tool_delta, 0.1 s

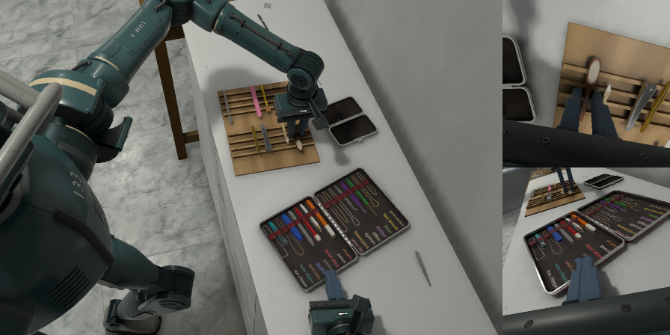R 167 929 322, -4 39 92, 100 -1 5, 0. L 116 931 686, 0 100 1, -98 0 -20, 15. Base. Camera 1747, 1 85 53, 100 -1 0

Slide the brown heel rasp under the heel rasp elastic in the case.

R495499502500498500501 L501499500500500500485 B500500500
